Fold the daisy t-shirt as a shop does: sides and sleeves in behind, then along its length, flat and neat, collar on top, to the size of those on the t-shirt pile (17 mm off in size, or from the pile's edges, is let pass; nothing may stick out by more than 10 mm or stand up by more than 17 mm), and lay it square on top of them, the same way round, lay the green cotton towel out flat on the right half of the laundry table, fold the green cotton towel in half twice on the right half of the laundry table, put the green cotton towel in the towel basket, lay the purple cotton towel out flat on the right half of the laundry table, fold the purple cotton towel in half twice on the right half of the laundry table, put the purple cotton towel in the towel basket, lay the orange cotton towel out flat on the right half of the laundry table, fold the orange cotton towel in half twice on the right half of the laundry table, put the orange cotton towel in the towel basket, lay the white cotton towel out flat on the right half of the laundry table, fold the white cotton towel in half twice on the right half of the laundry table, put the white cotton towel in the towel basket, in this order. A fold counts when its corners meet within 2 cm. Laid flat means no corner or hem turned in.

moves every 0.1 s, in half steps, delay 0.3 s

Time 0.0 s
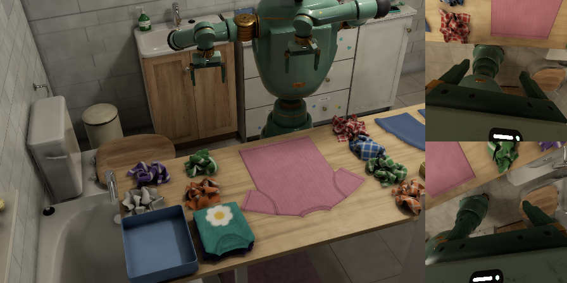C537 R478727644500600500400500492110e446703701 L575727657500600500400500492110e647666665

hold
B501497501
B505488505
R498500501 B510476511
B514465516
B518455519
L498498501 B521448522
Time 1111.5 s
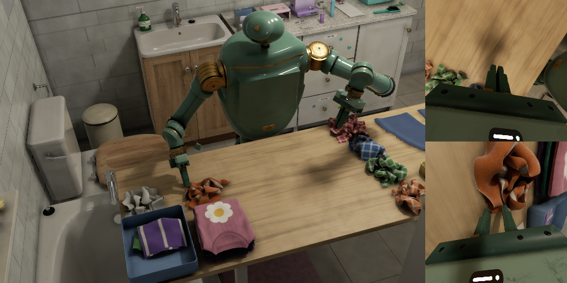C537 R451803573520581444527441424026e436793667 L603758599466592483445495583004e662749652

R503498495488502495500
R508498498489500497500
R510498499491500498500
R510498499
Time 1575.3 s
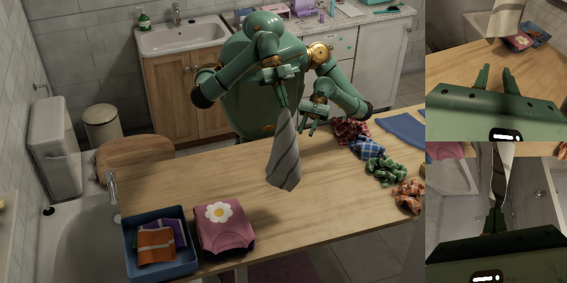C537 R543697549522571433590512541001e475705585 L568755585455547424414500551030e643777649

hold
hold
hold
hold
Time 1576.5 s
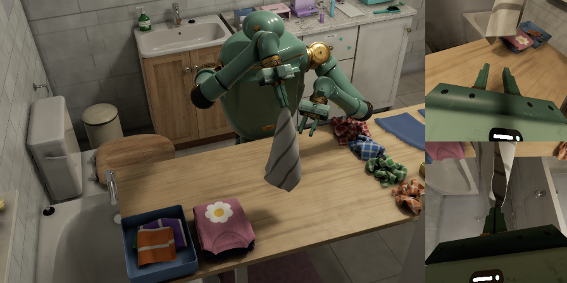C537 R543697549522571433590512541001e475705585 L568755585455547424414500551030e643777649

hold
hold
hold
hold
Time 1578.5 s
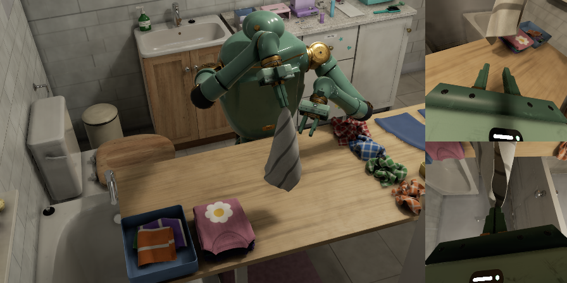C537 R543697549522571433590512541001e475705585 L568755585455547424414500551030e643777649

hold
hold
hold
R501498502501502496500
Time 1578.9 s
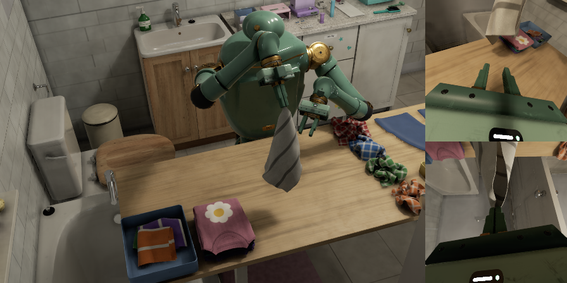C537 R543697549522571433590512541001e475705585 L568755585455547424414500551030e643777649

R501498502502504491500
R498496501503504487500
R498496501504506484500
R499498502505506482500
R499498502505506482500
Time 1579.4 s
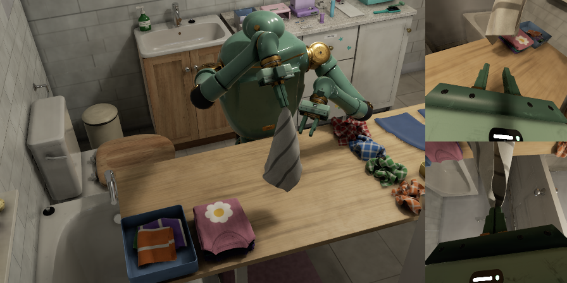C537 R543697549523570433591507540001e475705585 L568755585455547424414500551030e643777649

R499498502505506482500
R501498502503508481500
R501498502503508481500
R499498502505506482500
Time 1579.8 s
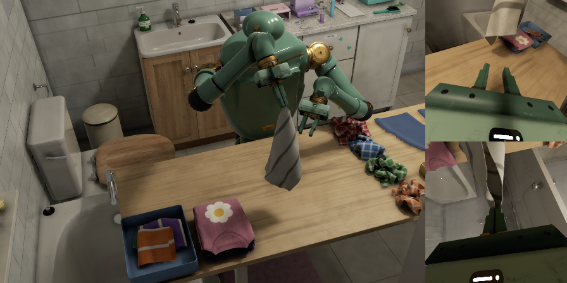C537 R542697549530569434593494536001e473707585 L568755585455547424414500551030e643777649

R497498503505506482500
R499498502505506482500
R499498504505506482500
R499498504505508482500
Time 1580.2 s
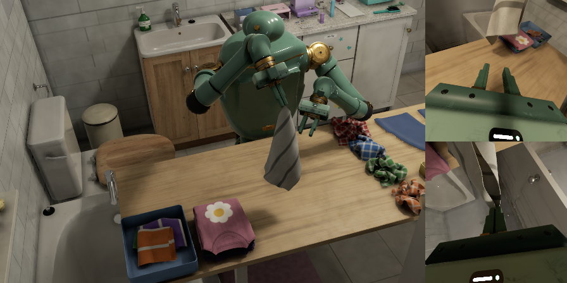C537 R542696549536567435593480530001e471710584 L568755585455547424414499551030e643777649

R499498502503508481500
R501498502503506481500
R501498504505506482500
R501496504505506482500
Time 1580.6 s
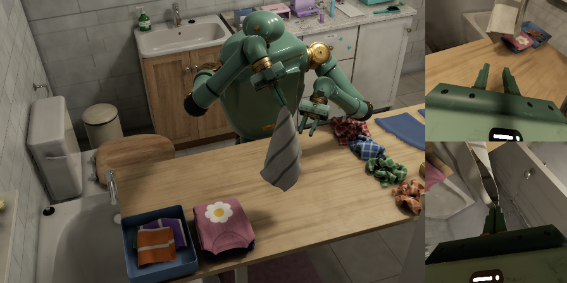C537 R542696549541564435591466524001e469712584 L568755585455547424414500551030e643777649

R499496504503506482500
R499498502505508482500e495520497
R498498501507506481500
R501498502510502483500
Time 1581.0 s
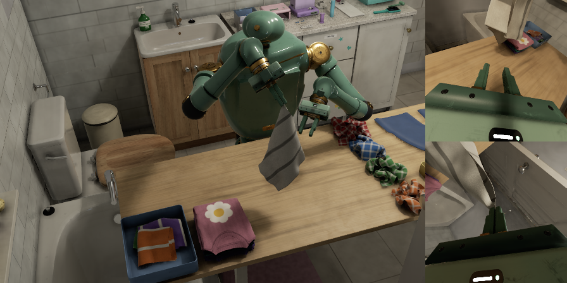C537 R542696550547560435586453519001e467715584 L568755585455547424414499551030e643777649

R499498502510500483500
R497498503512500482500
R497496503512502482500
R499496502510502485500
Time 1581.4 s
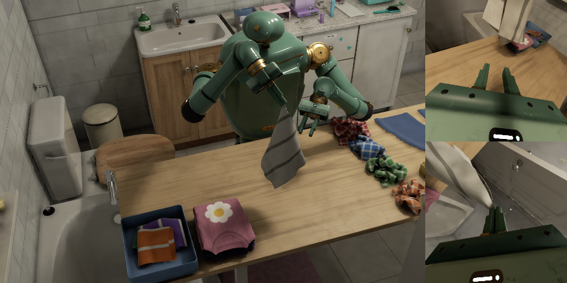C537 R542696550552557437580441513001e466718584 L568755585455547424414500551030e643777649

R499496504510500485500
R499496504512500482500
R497498505512502482500
R497498505512502482500
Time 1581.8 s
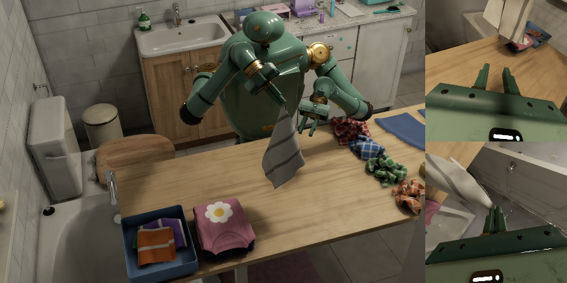C537 R542695550560555441571430507001e463722584 L568755585455547424414499551030e643777649

R497496505510500483500
R497498505510500485500
R499498504512500482500
R499500504512500482500
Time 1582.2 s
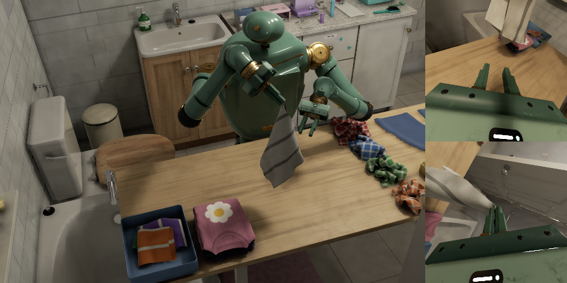C537 R541695551565551445562422500001e462724584 L568755585455547424414499551030e643777649

R497500503510502483500
R497498503510502485500
R497498505512500484500e498522501
R497498505512500482500
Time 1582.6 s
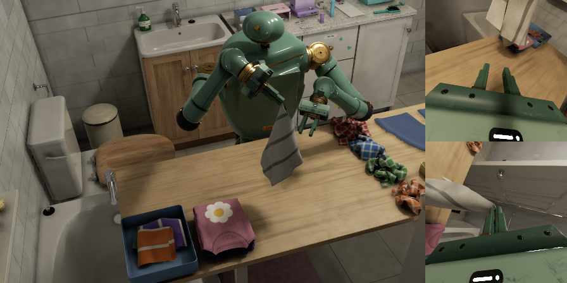C537 R541695552572547448552415493001e460728584 L568755585455547424414499551030e643777649

R497498505512502482500
R497496505510502483500
R497498505507500488500
R497500503506500492500
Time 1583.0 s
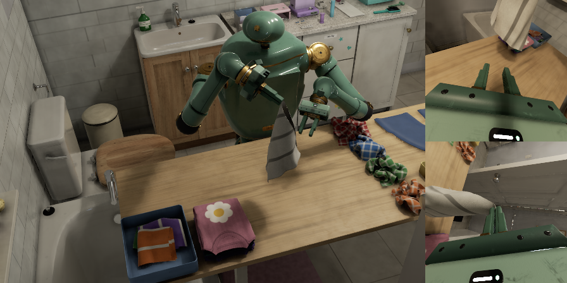C537 R540695552577542451540410486001e459732584 L568755585455547424414499551030e643777649

R499500502
hold
hold
hold
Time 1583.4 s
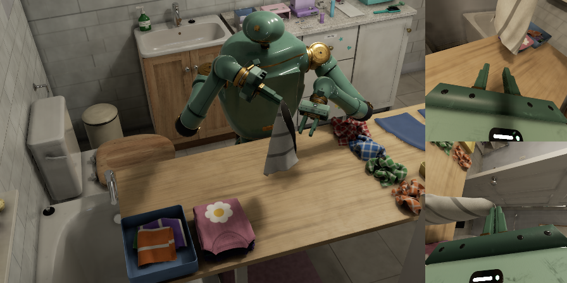C537 R540695553580538453533408480001e458735585 L568755585455547424414500551030e643777649

hold
hold
hold
R499498502499500498500
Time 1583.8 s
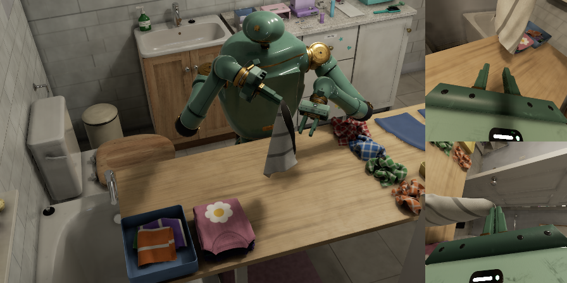C537 R540695553580538453533408480001e458735585 L568755585455547424414500551030e643777649

hold
hold
hold
hold
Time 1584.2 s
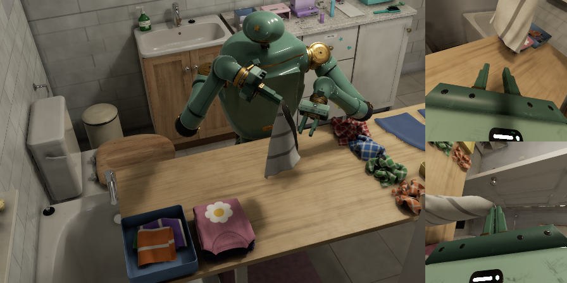C537 R540694553580537453532407481001e458735585 L568755585455547424414500551030e643777649

hold
hold
hold
hold
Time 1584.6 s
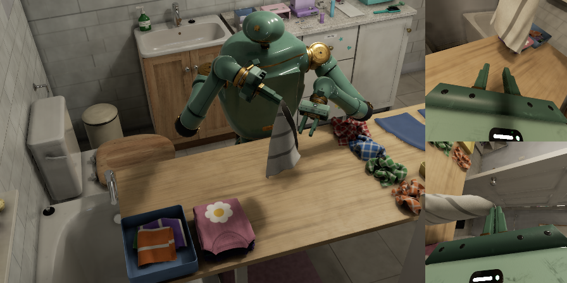C537 R540694553580537453532407481001e458735585 L568755585455547424414500551030e643777649

hold
hold
hold
hold
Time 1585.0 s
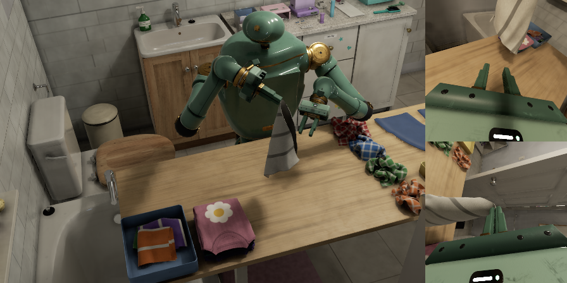C537 R540694553580537453532407481001e458735585 L568755585455547424414500551030e643777649

hold
hold
hold
hold
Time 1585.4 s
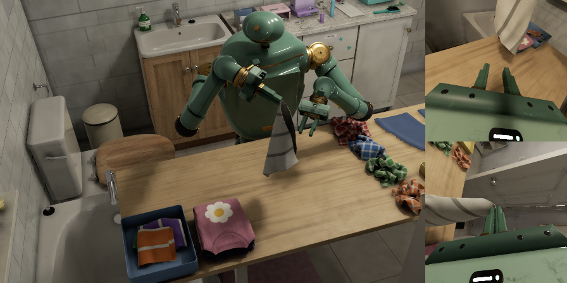C537 R540694553580537453532407481001e458735585 L568755585455547424414500551030e643777649

hold
hold
hold
hold
